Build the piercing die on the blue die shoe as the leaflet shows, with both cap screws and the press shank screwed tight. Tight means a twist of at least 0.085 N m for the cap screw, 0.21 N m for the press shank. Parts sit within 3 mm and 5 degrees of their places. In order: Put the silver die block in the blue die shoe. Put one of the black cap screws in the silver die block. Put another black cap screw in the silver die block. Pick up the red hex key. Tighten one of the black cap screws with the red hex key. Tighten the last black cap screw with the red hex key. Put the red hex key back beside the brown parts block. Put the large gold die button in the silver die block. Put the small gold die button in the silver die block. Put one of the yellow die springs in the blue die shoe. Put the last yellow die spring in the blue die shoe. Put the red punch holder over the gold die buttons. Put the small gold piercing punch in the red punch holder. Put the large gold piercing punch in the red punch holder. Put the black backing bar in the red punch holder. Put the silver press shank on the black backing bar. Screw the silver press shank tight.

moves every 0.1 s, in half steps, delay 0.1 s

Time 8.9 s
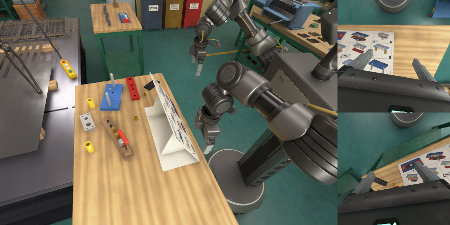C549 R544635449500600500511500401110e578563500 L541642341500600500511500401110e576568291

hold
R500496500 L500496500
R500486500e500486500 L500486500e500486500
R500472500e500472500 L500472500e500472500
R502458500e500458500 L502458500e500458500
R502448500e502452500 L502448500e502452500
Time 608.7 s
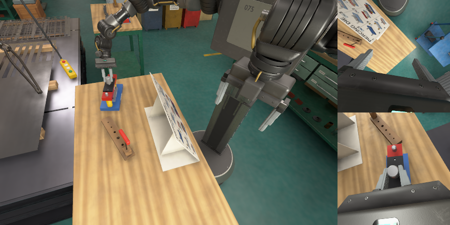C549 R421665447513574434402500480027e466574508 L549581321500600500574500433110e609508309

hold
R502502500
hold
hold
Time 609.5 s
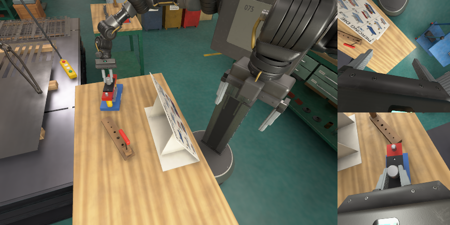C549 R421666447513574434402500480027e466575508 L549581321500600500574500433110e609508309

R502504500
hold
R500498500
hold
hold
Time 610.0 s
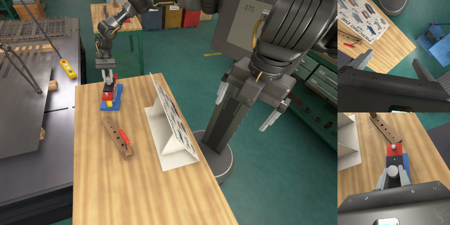C549 R421666447513574434402500480027e466575507 L549581321500600500574500433110e609508309

hold
hold
hold
R502498500
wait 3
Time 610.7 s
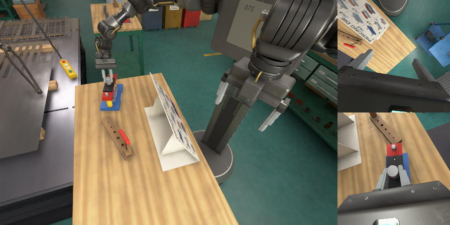C549 R421666447513574434402500480027e466575508 L549581321500600500574500433110e609508309

hold
R502500500500500500515
R502500500500500500510
hold
hold
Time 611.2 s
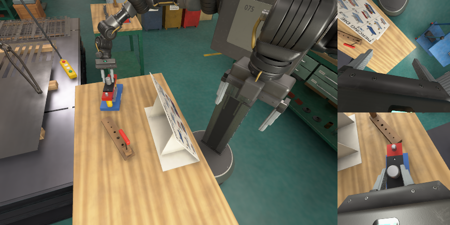C549 R421666447513574434402500480037e466575508 L549581321500600500574500433110e609508309

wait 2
R500500500504500501500
R500502502512500502500
R498502502521500505500
R500504502527500506500
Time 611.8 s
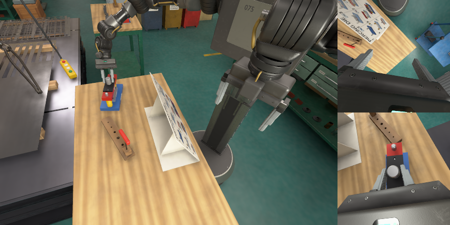C549 R421666447513576437402500480037e465574507 L549581321500600500574500433110e609508309

R500504502530500507500
R500504502532500507500
R500504502531500505500
R500504502531500505500
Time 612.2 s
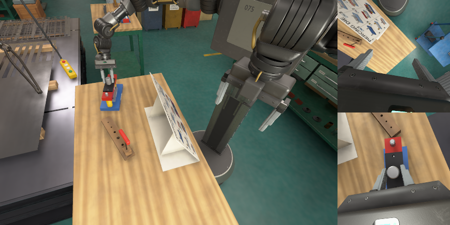C549 R421667447509587452402499481037e464572505 L549581321500600500574500433110e609508309

R498504502531500505500
R499502504532500507500
R500502502532500507500
R501502504532500507500
